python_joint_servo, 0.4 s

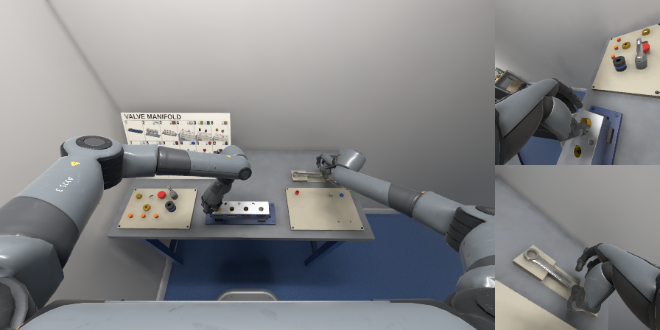R joints 35 56 -66 75 35 -29 53, 638 -350 61, -1 0 -100, 100 0 -1, 16, tips 18 24 107, 26 69 109, 6 44 75, -13 40 66. L joints 68 34 -94 89 93 -95 -151, 452 126 99, 1 0 -100, 76 -66 1, 31, tips 17 -23 124, 26 -70 124, 6 -70 125, -13 -40 62. Torso joints 868. Base. Head 0 52. Camera 126 -1 753, 62 0 -78, 0 -100 0
right.servo_j([0.609, 0.985, -1.151, 1.314, 0.615, -0.501, 0.924])
right.gripper.move(0.016)
right.move_thumb(0.018, 0.024, 0.107)
right.move_index(0.026, 0.069, 0.109)
right.move_middle(0.006, 0.044, 0.075)
right.move_ring(-0.013, 0.040, 0.066)
left.servo_j([1.193, 0.586, -1.645, 1.554, 1.618, -1.657, -2.632])
left.gripper.move(0.031)
left.move_thumb(0.017, -0.023, 0.124)
left.move_index(0.026, -0.070, 0.124)
left.move_middle(0.006, -0.070, 0.125)
left.move_ring(-0.013, -0.040, 0.062)
torso.move(0.868)
base.move(0.000, 0.000, 0.000)
head.move(0.000, 0.900)

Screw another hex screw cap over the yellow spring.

right.servo_j([0.609, 0.989, -1.150, 1.320, 0.615, -0.503, 0.925])
right.move_middle(0.006, 0.044, 0.074)
left.servo_j([1.099, 0.789, -1.484, 1.534, 1.880, -1.504, -2.188])
left.move_thumb(0.017, -0.023, 0.123)
left.move_index(0.026, -0.070, 0.125)
left.move_middle(0.006, -0.071, 0.125)
left.move_ring(-0.013, -0.040, 0.066)
torso.move(0.867)
head.move(0.002, 0.900)
